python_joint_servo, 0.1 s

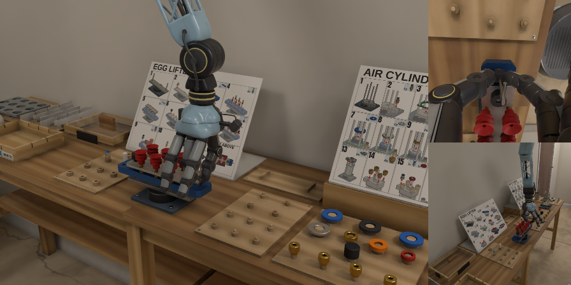R joints -10 79 -26 102 82 26 105, 600 -125 886, -5 0 -100, -100 6 5, 11, tips 0 -18 176, 30 108 171, 0 16 178, -30 95 177. Torso joints 876. Base. Camera -279 -722 1381, 79 50 -36, 53 -85 -1
arm.servo_j([-0.182, 1.372, -0.461, 1.787, 1.439, 0.459, 1.832])
arm.gripper.move(0.011)
arm.move_thumb(0.000, -0.018, 0.176)
arm.move_index(0.030, 0.108, 0.171)
arm.move_middle(0.000, 0.016, 0.178)
arm.move_ring(-0.030, 0.095, 0.177)
torso.move(0.876)
base.move(0.000, 0.000, 0.000)

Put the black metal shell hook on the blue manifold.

arm.servo_j([-0.180, 1.375, -0.459, 1.784, 1.442, 0.456, 1.829])
arm.gripper.move(0.000)
arm.move_thumb(0.000, -0.011, 0.173)
arm.move_index(0.030, 0.107, 0.171)
arm.move_middle(0.000, 0.006, 0.174)
arm.move_ring(-0.030, 0.094, 0.177)
